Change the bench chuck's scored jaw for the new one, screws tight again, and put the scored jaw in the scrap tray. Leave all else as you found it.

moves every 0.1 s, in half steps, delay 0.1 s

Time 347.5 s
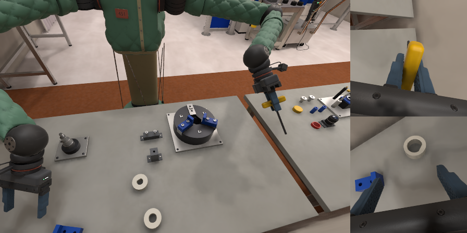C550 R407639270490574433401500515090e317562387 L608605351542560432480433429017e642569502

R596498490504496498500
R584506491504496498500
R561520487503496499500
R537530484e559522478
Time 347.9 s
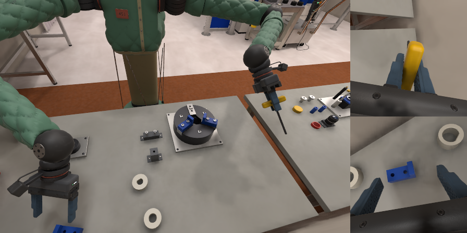C550 R427640267493576436401500512090e332564379 L608605351542560432480433429017e642569502

R514530487
R502518492
R497510498
hold
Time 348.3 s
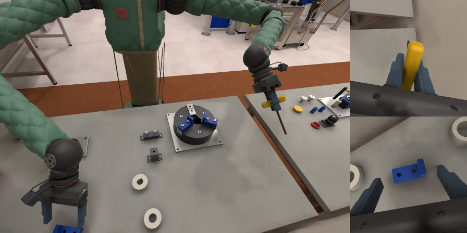C550 R431646264493577436401500511090e339567376 L608605351542560432480433429017e642569502

hold
hold
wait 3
R496498502
hold
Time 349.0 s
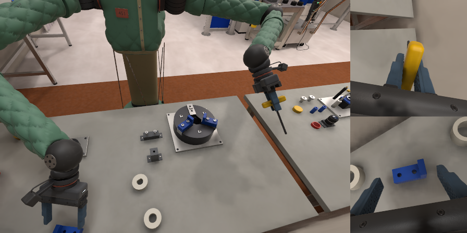C550 R431646264493576436401500511090e339567376 L608605351542560432480433429017e642569502

hold
R497496501
hold
R497500501
R499508497
R501518494500498500500
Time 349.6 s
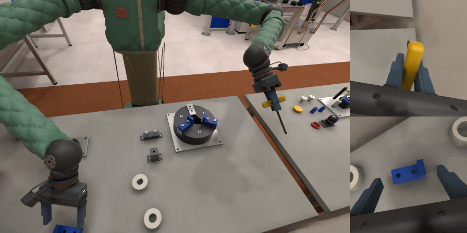C550 R430647263493576436401500511090e339568376 L608605351542560431480433429017e642569502

R503530488
R500536484500498500500
R497534485
R495528488
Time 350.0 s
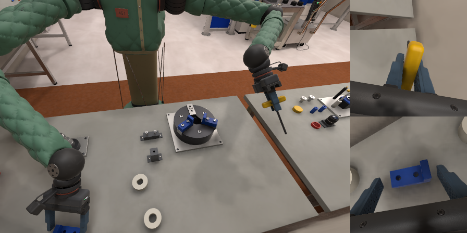C550 R431654260494577436400500510090e342572376 L608605351542560432480433429017e642569502

R498520492
R498510496
hold
R499498502
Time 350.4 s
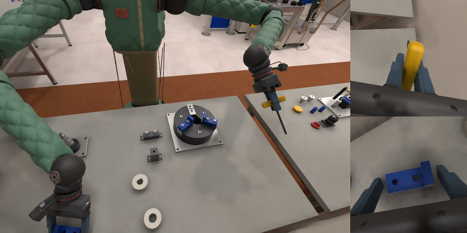C550 R431658258494577436400500510090e345575375 L608605351542560431480433429017e642569502

R499498502500500500460
R499498502500500500460
R496496502500500500460
R496496502500500500460
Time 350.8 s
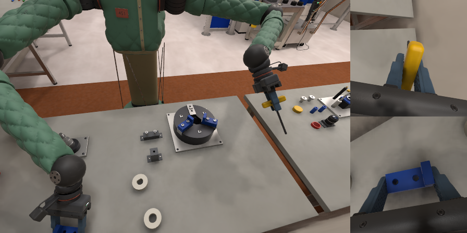C550 R431658258494577436400500510067e345575375 L608605351542560432480433429017e642569502

R498496503500500500490
R499496502500500500490
R499496502500500500490
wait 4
R496486502e518498492
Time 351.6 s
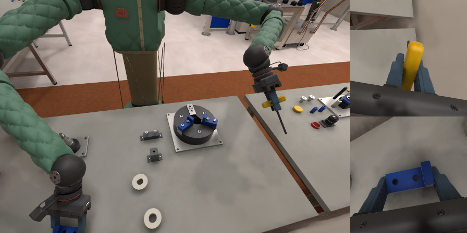C550 R431658258494577436400500510068e345575375 L608605351542560432480433429017e642569502

R498474503e512490495
R503452506500498500500e506482497
R509434512500492500500e498476499
R520416525500482500500e487466502
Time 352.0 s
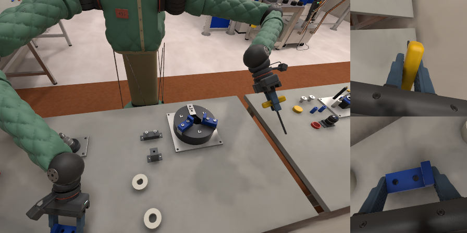C550 R431653259494577436400500509068e344571375 L608605351542560432480433429017e642569502

R533410540500474500500e481458505
R541408549501468498500
R549410556501466498500
R553420560500464500500
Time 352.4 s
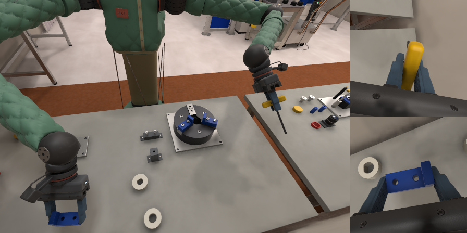C550 R438635266506577436400500491068e337561377 L608605351542560431480433429017e642569503

R561430567500462500500e494470503
R564442576500460500500e496470502
R569454584501460498500e503480499
R571472585501462498500e509494496
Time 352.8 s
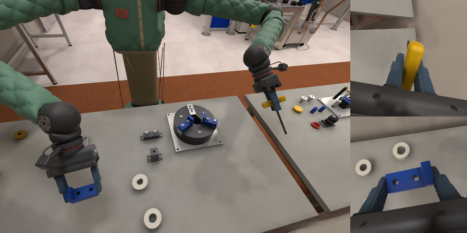C550 R451620280523577440407500464068e332553379 L608605351542560432480433429017e642569502

R574484589500464500500e516500493
R574494591500464500500e518502492
R573496590501464498500e525506489
R575496594501464498500e525506489
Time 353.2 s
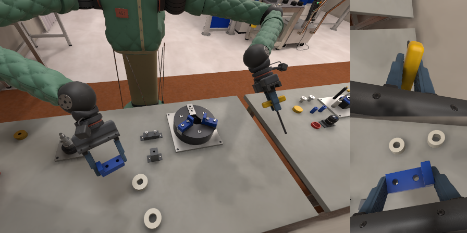C550 R467617299538577448420499440068e332551379 L608605351542560431480433429017e642569502

R573494590500466500500e534504485
R572498592500466500500e539506484
R571496589501464498500e538500485
R570500591501464498500
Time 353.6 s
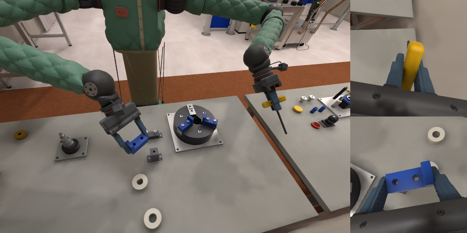C550 R483616318550577460438499422068e336550377 L608604351542560431480433429017e642568502

R572496592500464500500
R570496591500466500500
R571496594500466500500e559506481
R569498593501466498500e561502482
